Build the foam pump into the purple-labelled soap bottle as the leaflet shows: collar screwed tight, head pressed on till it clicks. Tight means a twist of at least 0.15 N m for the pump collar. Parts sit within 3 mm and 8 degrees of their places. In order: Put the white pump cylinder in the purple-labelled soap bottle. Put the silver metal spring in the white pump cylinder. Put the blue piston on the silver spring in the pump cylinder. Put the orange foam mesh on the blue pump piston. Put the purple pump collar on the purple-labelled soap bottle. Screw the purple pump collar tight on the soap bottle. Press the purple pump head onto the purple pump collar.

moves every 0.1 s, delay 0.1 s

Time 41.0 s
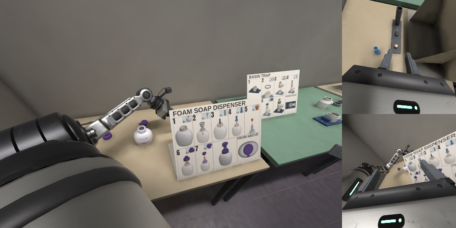C539 R559537268435507576571541557110e585594188 L514603365573567508511500401034e428582310 E543540

L543514512501501500500
L532514507
L521512504
L512508501
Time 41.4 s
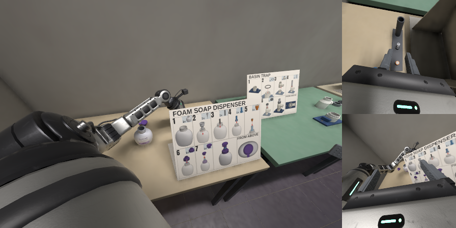C539 R559537268435507576571541557110e585594188 L529608369573568508510500401034e439585314 E543540

L506504501
L503502500
hold
hold
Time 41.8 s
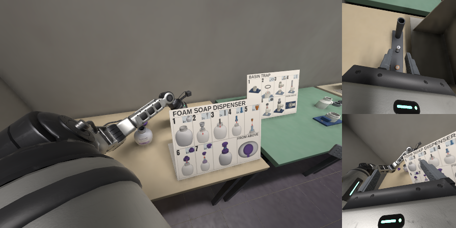C539 R559537268435507576571541557110e585594188 L533611369573568508511500401034e443586315 E543540

L500501500
hold
hold
L506506501
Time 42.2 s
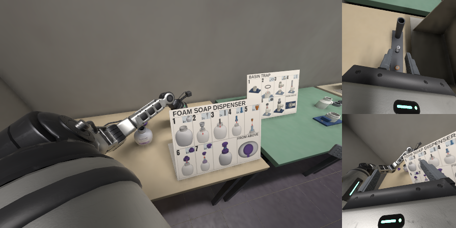C539 R559537268435507576571541557110e585594188 L533611369573568508511500401034e443586314 E543540

L512511502499499500500
L516514502
L517514502
L516514502
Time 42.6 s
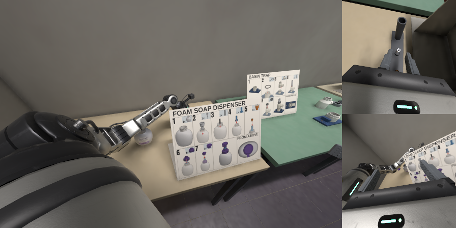C539 R559537268435507576571541557110e585594188 L538616370573568508511499401034e447587314 E543540

L514513502
L510509501
L505505500
L502502500
